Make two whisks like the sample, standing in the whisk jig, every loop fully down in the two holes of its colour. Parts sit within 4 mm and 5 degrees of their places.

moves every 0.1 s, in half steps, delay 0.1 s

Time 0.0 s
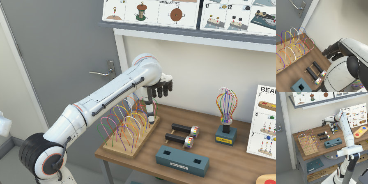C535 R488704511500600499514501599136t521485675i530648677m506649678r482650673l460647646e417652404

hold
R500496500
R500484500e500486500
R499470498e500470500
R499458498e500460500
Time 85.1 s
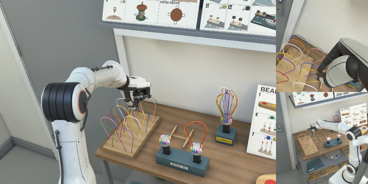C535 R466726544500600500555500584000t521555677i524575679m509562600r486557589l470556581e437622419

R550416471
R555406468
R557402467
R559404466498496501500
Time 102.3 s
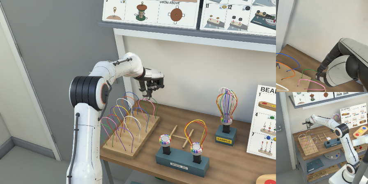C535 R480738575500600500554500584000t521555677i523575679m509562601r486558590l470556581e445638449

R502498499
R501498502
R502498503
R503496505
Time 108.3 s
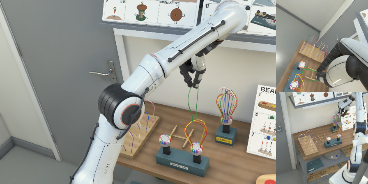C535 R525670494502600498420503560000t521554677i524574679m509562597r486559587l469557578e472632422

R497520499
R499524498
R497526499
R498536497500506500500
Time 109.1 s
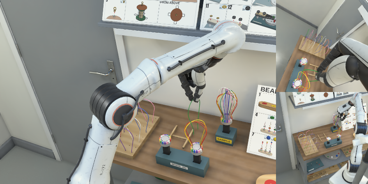C535 R525687494502600497427503569000t521554677i524574679m509562597r486559587l469557578e467629419

R500562493502526499500
R500550496503518498500
R498540497
R499528498502502499500
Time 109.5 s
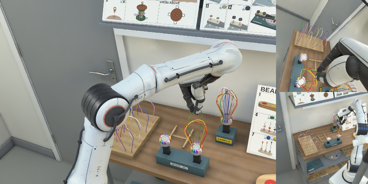C535 R526699493501600497439503579000t521554677i524574679m509562597r486559587l469557578e463626415

R499516498t501505499i500497499m500500499r499500499
R499506498
hold
hold
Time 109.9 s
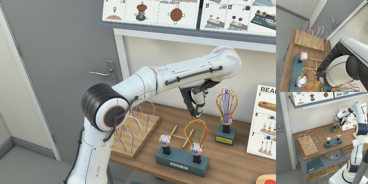C535 R526703493501600497440503580000t521554677i523573678m509562597r486558586l469557578e463626415

hold
hold
hold
hold
hold
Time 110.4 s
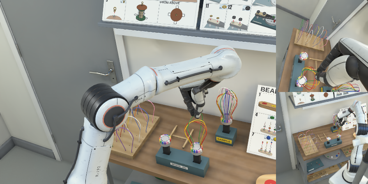C535 R526703493501600498440503580000t521554677i524573678m509562597r485558586l469557578e463626415

hold
R499500498
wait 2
R496500498
hold
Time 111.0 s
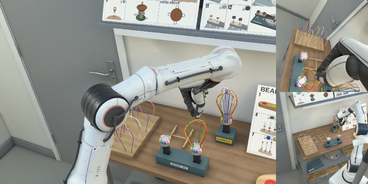C535 R526703493501600498440503580000t521554677i524573678m509562597r485558586l469557578e463626415

R498500497
hold
R499500498
hold
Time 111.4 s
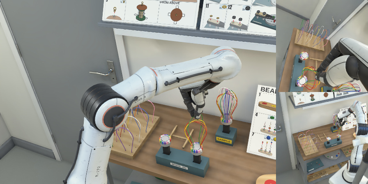C535 R526704493501600498440503580000t521554677i524573678m509562597r485558586l469557578e463626414

R498500497
hold
hold
R497500499
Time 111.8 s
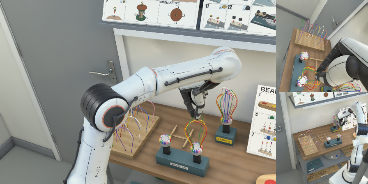C535 R526704492501600498440503580000t521554677i524573678m509562597r485558586l469557578e463626414

hold
R499502498
R499504498
R499506498
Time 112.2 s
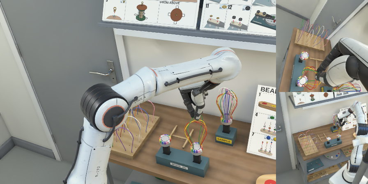C535 R526705492501600498440503580000t521554677i524573678m509562597r485558586l469557578e463626414

R499506498
R497506499
R497506499
R497506499
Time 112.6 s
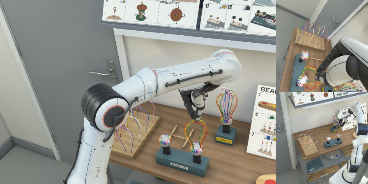C535 R525706493501600498440503580000t521554677i524573678m509562597r485558586l469557578e463626414

R497508499t501504499i500499500
R496508500t500501500
R497506502t500499500i500501500
R498504501t500498500
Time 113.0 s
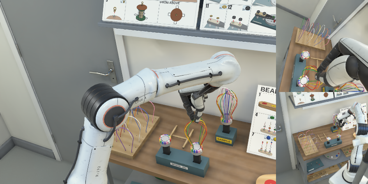C535 R525708493501600497440503580000t521554677i523575679m509562597r485558586l469557578e463626415

Rt500498500i500501500
Rt500498500i499502501
Rt500495499i499507500m500500501r500500501l500500501
Rt500495499i498513501m500500503r500500503l500500502
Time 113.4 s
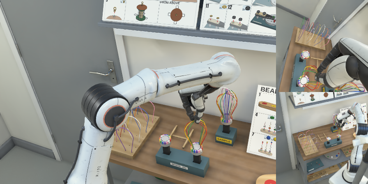C535 R525709493501600498440503580000t521551677i523576679m509562597r485558586l469557578e463626415

R497500499t500498499i499510500m500498505r500498504l500500502
Rt500501500i500503499m500499505r500498504l501500502
Rm500500503r500500503l501500502
R499496498m500501503r500500503l501500502
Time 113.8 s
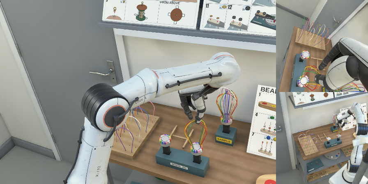C535 R525709493501600498440503580003t521548677i522585678m509561602r486557591l469557581e463626415

R497480499r500500503l500500502
R492462503500502500500m500500502r500500502l500500502
R474460523500514500500l501499502
R453474546500528500500
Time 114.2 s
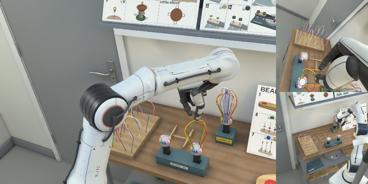C535 R524704494501600498441503581003t521549677i523584678m509561605r486557594l469556583e462625414

R432492566502538499500
R423504574503542498500
R423518574504544500500
R429528568504548500500
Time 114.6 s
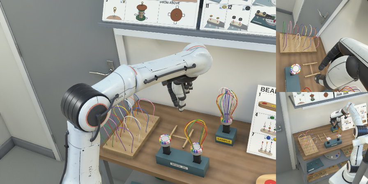C535 R510703509501600497467503594003t521549677i523584678m509561605r486557594l470556584e452622412

R434536565504548500500
R431538567506546499500
R438534560506540499500
R451526547505532497500
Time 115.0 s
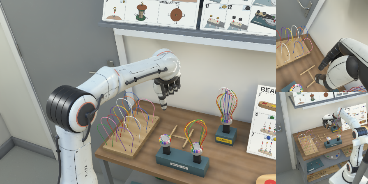C535 R495711523499600497501503600003t521549677i523584678m509561605r486557594l470556584e444620410

R459522540505526497500
R459522537504524500500
R459524537504526500500
R462524538503526498500
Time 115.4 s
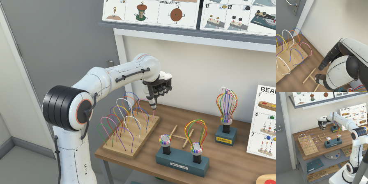C535 R486717532499600498522502598003t521549677i523584678m509561605r486557594l470556584e441620411

R461522536503524498500
R461522536502524499500
R459524537502526499500
R460524539502530499500
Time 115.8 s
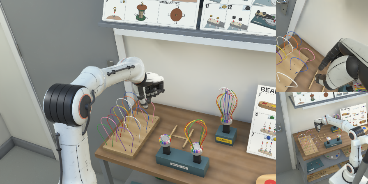C535 R478722541500600499540501591003t521549677i523584678m509561605r486557594l470556584e440621415

R462524538502526499500
R467526534502516499500
R472528527
R476526522
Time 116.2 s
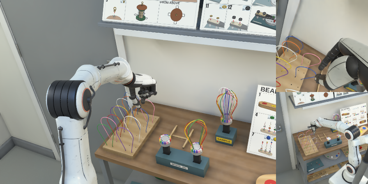C535 R470728549500600499554500584003t521549677i523584678m509561605r486557594l470556584e439623423

R482522516
R493512507
hold
hold
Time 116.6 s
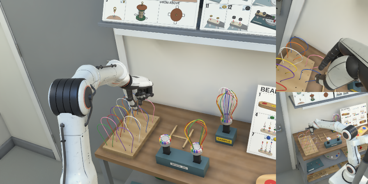C535 R467732552501600500554500584003t521549677i523584678m509561605r486557594l470556584e439625428

hold
R499498498
hold
hold
hold
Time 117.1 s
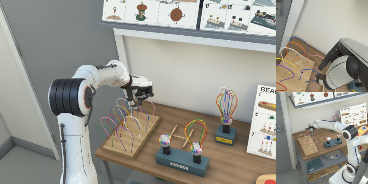C535 R467732552500600500554500584003t521549677i523584678m509561605r486557594l470556584e439625428

hold
hold
R502498496
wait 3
R504510502
R506520506
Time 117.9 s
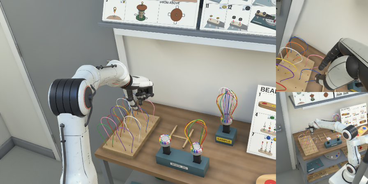C535 R467732552500600500554500584003t521549677i523584678m509561605r486557594l470556584e439625428

R505522504
R500516500
hold
hold
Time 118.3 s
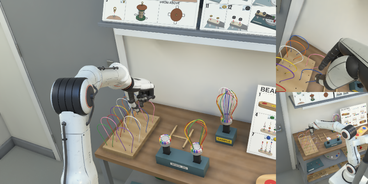C535 R468737553500600500554500584003t521549677i523584678m509561605r486557594l470556584e439626431

R501498497
Rt500503500i500498500
Rt500505500i500496500
Rt500505500i500496500
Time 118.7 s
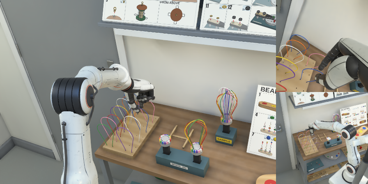C535 R468737553500600500554500584001t521550677i523583678m509561605r486557594l470556584e439626431

Rt500505500i500496500
Rt500505500i500496500
Rt500505500i501495500
Ri501495500
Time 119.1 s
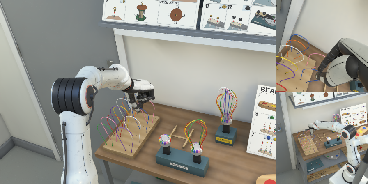C535 R468737553500600500554500584000t521556677i523579678m509561605r486557594l470556584e439626431

Rt500502499i500497499r500500499
Rm500500497r500500497l500500498
Ri500499499m500500496r500501496l500500497
hold
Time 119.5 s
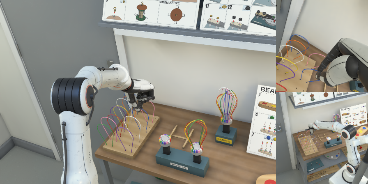C535 R468737553500600500554500584000t521557677i523577678m509561604r486557593l470556584e439626431

hold
Rm500500498r500500498l501501499
hold
R500496496
hold
R500494496
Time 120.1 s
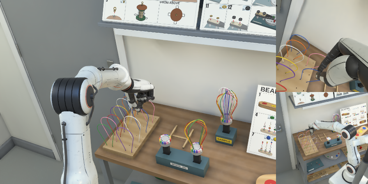C535 R468737553500600500554500584000t521557677i523578678m509561600r486558589l470557581e439626431

R501492497
R501486497
R501480497
R501470497
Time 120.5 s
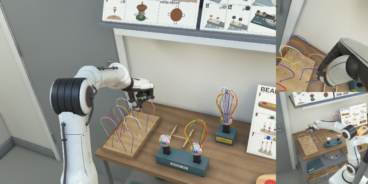C535 R468735553500600500554500584000t521557677i523578678m509561600r486558589l470557581e439626430

R501460497
R508456495
R520456487
R540452477
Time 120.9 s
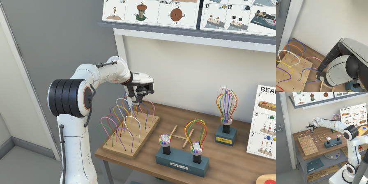C535 R469727552501600500554500584000t521557677i523578678m509561600r486558589l470557581e439624427

R555440468
R567430460
R574422456
R570424454500508500500
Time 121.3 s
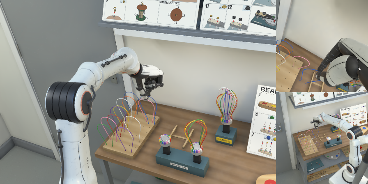C535 R482713545500600500554500584000t521557677i523578678m509561600r486558589l470557581e440622419

R561430450500520500500
R551434445500534500500
R546434441498544501500
R544434438497550499500
